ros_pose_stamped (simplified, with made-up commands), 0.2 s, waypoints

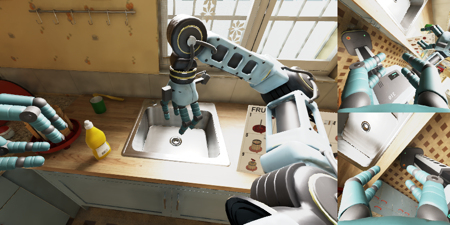R 349 -235 1231, 0 0 -100, -100 -1 0, 54, tips 19 -35 131, 19 35 131, -19 35 131, -19 -35 131. L 358 45 1321, -20 -60 -78, 1 -79 61, 34, tips 19 25 131, 19 -25 131, -19 -25 131, -19 25 131. Base. Head -34 40. Camera 125 -48 1503, 64 -43 -64, -56 -83 0
right_pose: {position: {x: 0.3489, y: -0.2346, z: 1.2308}, orientation: {x: -0.712, y: 0.702, z: -0.001, w: 0.002}}
right_gripper: {position: 0.0539}
right_thumb: {thumb_x: 0.0186, thumb_y: -0.0352, thumb_z: 0.1308}
right_index: {index_x: 0.0186, index_y: 0.0349, index_z: 0.1312}
right_middle: {middle_x: -0.0186, middle_y: 0.0350, middle_z: 0.1310}
right_ring: {ring_x: -0.0186, ring_y: -0.0353, ring_z: 0.1314}
left_pose: {position: {x: 0.3579, y: 0.0451, z: 1.3207}, orientation: {x: 0.942, y: -0.029, z: -0.094, w: 0.322}}
left_gripper: {position: 0.0337}
left_thumb: {thumb_x: 0.0188, thumb_y: 0.0252, thumb_z: 0.1311}
left_index: {index_x: 0.0186, index_y: -0.0247, index_z: 0.1311}
left_middle: {middle_x: -0.0186, middle_y: -0.0250, middle_z: 0.1311}
left_ring: {ring_x: -0.0186, ring_y: 0.0249, ring_z: 0.1308}
base: {forward: 0.0000, left: 0.0000, turn_left: 0.000}
head: {pan: -0.589, tilt: 0.693}

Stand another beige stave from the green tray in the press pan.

right_pose: {position: {x: 0.3490, y: -0.2346, z: 1.2307}, orientation: {x: -0.712, y: 0.702, z: -0.001, w: 0.002}}
right_thumb: {thumb_x: 0.0186, thumb_y: -0.0357, thumb_z: 0.1310}
right_index: {index_x: 0.0186, index_y: 0.0354, index_z: 0.1305}
right_middle: {middle_x: -0.0186, middle_y: 0.0358, middle_z: 0.1310}
right_ring: {ring_x: -0.0186, ring_y: -0.0356, ring_z: 0.1310}
left_pose: {position: {x: 0.3581, y: 0.0451, z: 1.3206}, orientation: {x: 0.942, y: -0.028, z: -0.094, w: 0.321}}
left_gripper: {position: 0.0334}
left_index: {index_x: 0.0186, index_y: -0.0248, index_z: 0.1310}
left_middle: {middle_x: -0.0186, middle_y: -0.0244, middle_z: 0.1310}
left_ring: {ring_x: -0.0186, ring_y: 0.0250, ring_z: 0.1308}
base: {forward: -0.0415, left: -0.0412, turn_left: 0.019}
